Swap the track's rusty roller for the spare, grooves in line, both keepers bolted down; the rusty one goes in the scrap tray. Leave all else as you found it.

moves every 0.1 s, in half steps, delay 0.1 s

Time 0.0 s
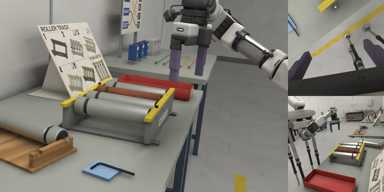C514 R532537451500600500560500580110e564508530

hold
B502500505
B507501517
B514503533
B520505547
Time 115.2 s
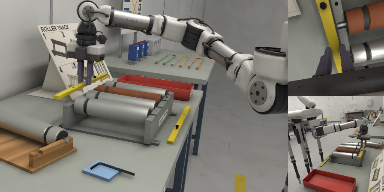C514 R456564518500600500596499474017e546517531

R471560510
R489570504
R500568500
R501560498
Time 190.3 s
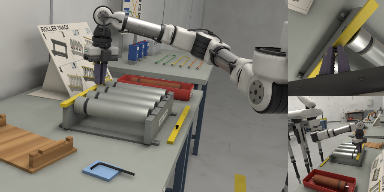C514 R468567536500600500587500548008e556526538

R500500500499612502500
R500500500499612502500
R500500500500614500500
R500500500502614501500
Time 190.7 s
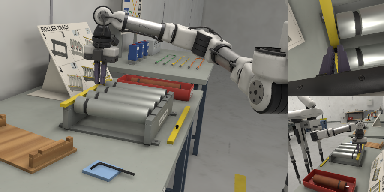C514 R468567536500600500595500469008e557524538

R500500500500612503500
R500500500500612503500
R500500500499612502500
R500500500500612500500
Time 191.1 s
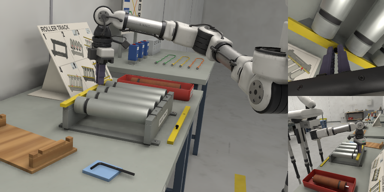C514 R468567536500600500540500409008e557521537

R500500500500612500500
R500500500499612502500
R500500500500614503500
R500500500500614500500e500492497
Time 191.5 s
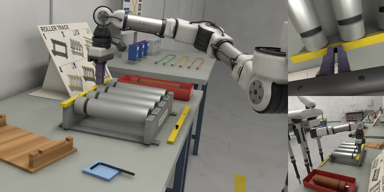C514 R468567536500600500460500408008e558518537

R500500500500612500500
R500500500499612502500
R500500500500612503500
R500500500500612500500
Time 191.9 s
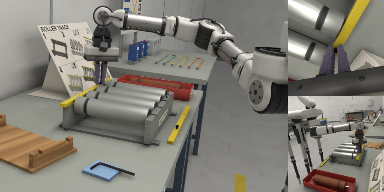C514 R468567536500600500405500468008e558516536

R500500500500612500500
R500500500499610502500
R500500500499596502500
R502500501500578500500
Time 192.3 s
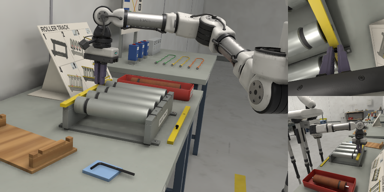C514 R468567536500600500412500547009e558512535

R500500500500564500500
R500500500500558500500
R500500500500550500500
R500500500500540500500
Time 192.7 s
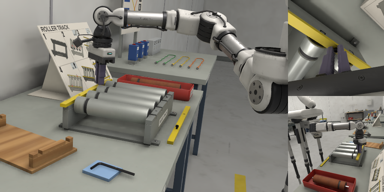C514 R468567536500600500446500584009e558509533

R500500500500524500500
hold
hold
R500500500500500500515
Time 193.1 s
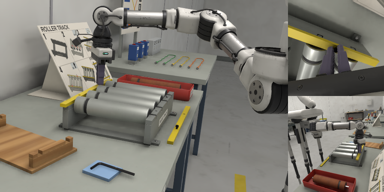C514 R468567536500600500463500593009e558508533

R500500500500500500505
hold
hold
hold
hold
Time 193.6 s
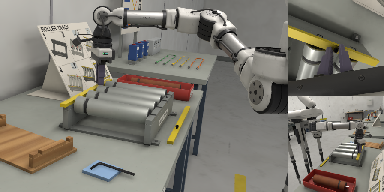C514 R468567536500600500463500593014e558508533

R500500500500492500500
R500500500500458500500
R500500500500422500500
R500500500500404500500
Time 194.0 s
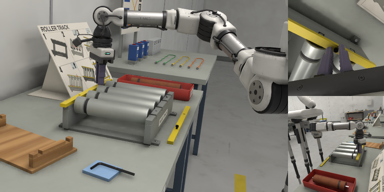C514 R468567536500600500445500584014e558509533

R500500500501400498500
R500500500501400498500
R498500499501400498500
R500500500500400500500
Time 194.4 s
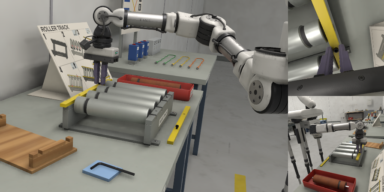C514 R468567536500600500403500525014e558512535

R500500500500400500500
R500500500501400498500
R500500500501408498500
R500500500498442499500
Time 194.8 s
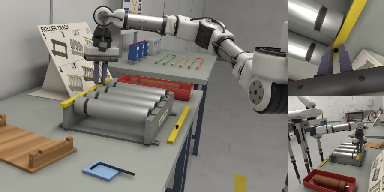C514 R468567535500600500415500447014e558516536

R500500500500478500500
hold
hold
R500500500500500500487
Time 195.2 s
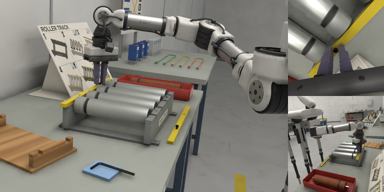C514 R468567535500600500421500439014e558516536

hold
hold
hold
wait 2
R500500500500508500500
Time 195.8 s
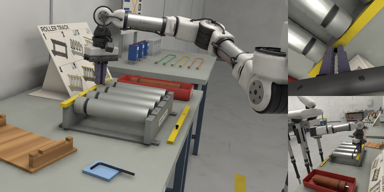C514 R468567536500600500421500439008e558516536

R500500500500548500500e497502500
R500500500499590502500
R499500502499610502500
R500500500499612502500
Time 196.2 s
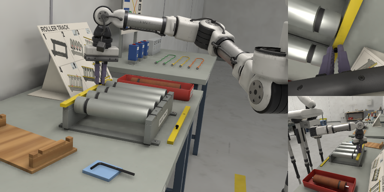C514 R468567536500600500403500478009e558516536

R500500500500614500500
R500500500500610500500
R500500500500594500500
R500500500499578502500
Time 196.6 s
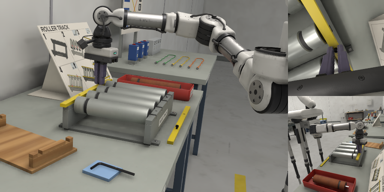C514 R468567536500600500416500555009e558512535

R500500500499566502500
R500500500500558500500
R500500500500550500500
R500500500500540500500
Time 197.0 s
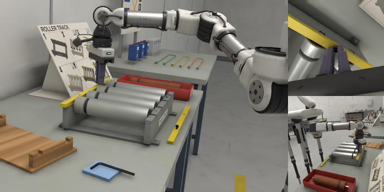C514 R468567536500600500450500587009e558509534

R500500500500524500500
hold
R500500500
hold
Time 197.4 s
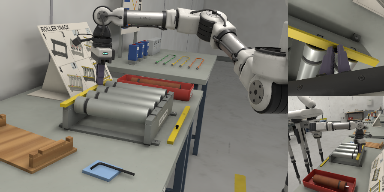C514 R468567536500600500463500593009e558508533

hold
R500500500500500500515
R500500500500500500505
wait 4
R500500500500478500500
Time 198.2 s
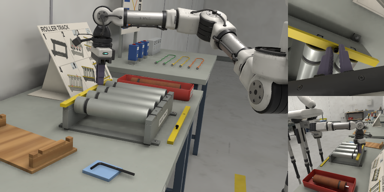C514 R468567536500600500464500593014e558508533

R500500500500438500500
R500500500500410500500
R500500500501400498500
R500500500501400498500
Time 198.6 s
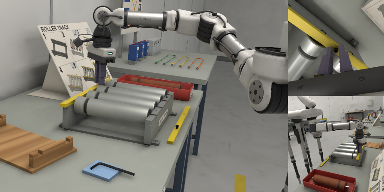C514 R468567536500600500431500572014e558510534

R500500500501400498500
R500500500500400500500
R500500500501400498500
R500500500501400498500
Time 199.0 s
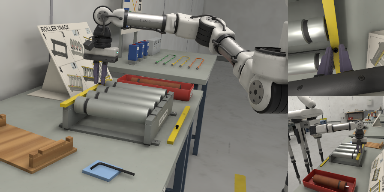C514 R468567536500600500400500507014e558514535

R500502500500400497500
R502502501498422499500
R500500500500462500500
hold
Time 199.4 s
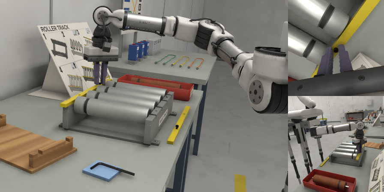C514 R468567536500600500418500443014e558517536

hold
R500500500500500500500
hold
hold
R500500500500500500486
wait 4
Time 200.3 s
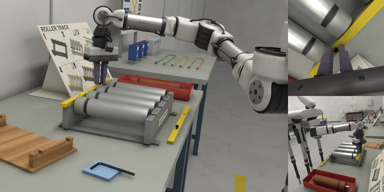C514 R468567536500600500421500439014e558517536

hold
R500500500500526500500
R500500500499570502500
R500500500499600502500
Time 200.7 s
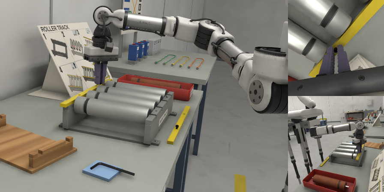C514 R468567536500600500417500444008e558516536

R500500500500612500500e501490496
R499500502500614500500
R500500500500614500500
R500500500500604503500
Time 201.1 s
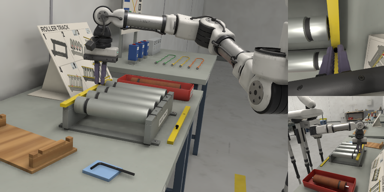C514 R468567536500600500402500519009e558514535

R500500500502586501500
R500500500500570500500
R500500500500560500500
R500500500499554502500
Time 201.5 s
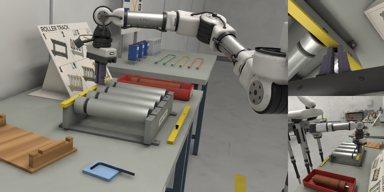C514 R468567536500600501433500575009e558510534

R500500500499546502500
R500500500500534500500
hold
hold
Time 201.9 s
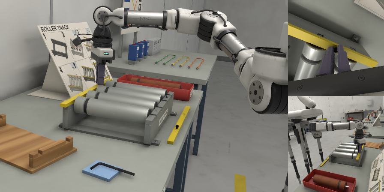C514 R468567536500600500462500592009e558508533

hold
R500500500500500500514
R500500500500500500505
hold
hold
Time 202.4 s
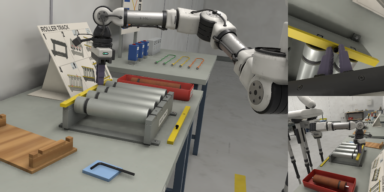C514 R468567536500600500463500593020e558508533

R500500500500478500500
R500500500500438500500
R500500500500410500500
R500500500500402497500
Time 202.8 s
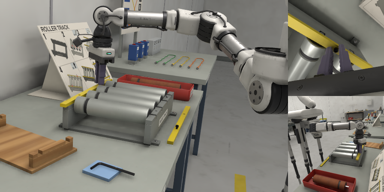C514 R468567536500600500438499578014e558509534

R500500500501400498500
R500500500501400498500
R500500500500400500500
R500500500500400500500
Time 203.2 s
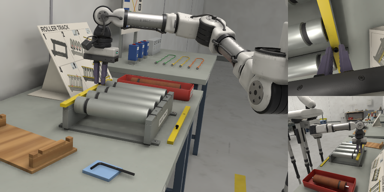C514 R468567536500600500401500516014e558513535

R500500500501400498500
R500500500501400498500
R500500500500422497500
R500500500500460500500
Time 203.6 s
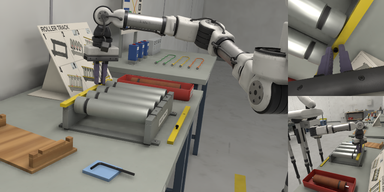C514 R468567536500600500415500447014e558516536

hold
R500500500500500500500
hold
hold
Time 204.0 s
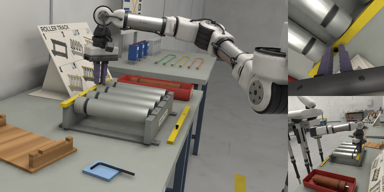C514 R468567536500600500421500439014e558517536

R500502500500500500486
hold
hold
hold
hold
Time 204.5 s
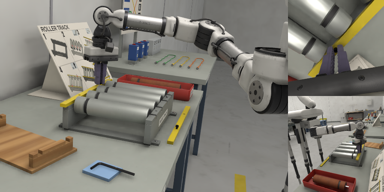C514 R468567536500600500421500439008e558517536

hold
R500500500500526500500
R500500500500570500500
R500500500499602502500e501492498
R500500500499612502500
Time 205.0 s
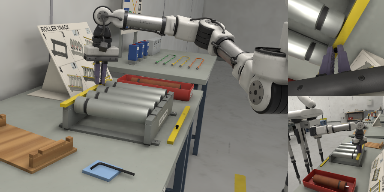C514 R468567536500600500405500468009e558516536

R500500500500614500500
R500500500500614500500
R500500500500604500500
R502500501502586501500
